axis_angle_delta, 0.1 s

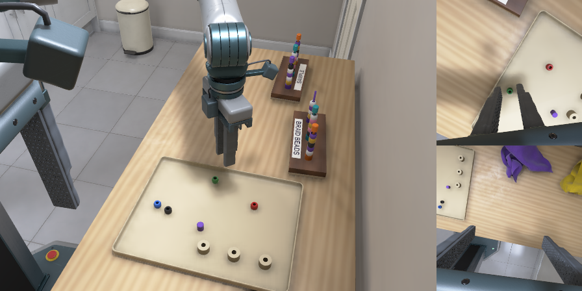R 479 -312 369, 0 0 -100, 0 -100 0, 128. L 575 138 84, 0 0 -100, 57 -82 0, 29. Base. Camera 669 -450 655, -13 72 -68, 98 18 0

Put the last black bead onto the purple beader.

right position: 0.0 0.0 0.0; rotation: 0.01 0.99 0.12 0.1
left position: -4.1 -4.9 -1.4; rotation: -0.02 0.03 -1.00 9.5
base: 0.0 0.0 0.0
